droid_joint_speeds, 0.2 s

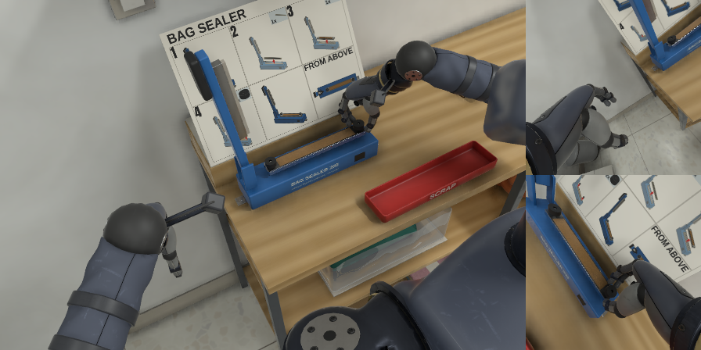R joints 62 39 -55 104 54 -77 28, 581 -128 87, 0 0 -100, 90 44 0, 30, tips 16 25 125, 24 69 125, 6 70 125, -10 40 63, -21 38 56. L joints 68 98 -51 136 80 -71 42, 395 357 185, 0 0 -100, -100 0 0, 70, tips 15 -4 125, 24 -89 126, 6 -89 125, -10 -40 66, -22 -39 60. Torso joints 580. Base. Camera -74 310 810, 64 -19 -74, -41 -90 -12

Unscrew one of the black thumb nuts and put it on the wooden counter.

[-0.03, -0.47, -0.06, 0.14, -1.17, -1.22, 2.08, 0.74, 0.003, 0.032, -0.006, -0.005, -0.003, 0.001, 0.000, -0.010, -0.006, 0.001, -0.001, 0.007, -0.003, 0.005, 0.013, 0.00, -0.01, 0.00, 0.00, -0.01, 0.00, 0.00, 0.27, 0.000, 0.000, 0.000, 0.000, 0.000, 0.000, 0.000, 0.000, 0.000, 0.000, 0.000, 0.000, 0.000, 0.000, 0.000, 0.001, 0.000, 0.000, 0.00]
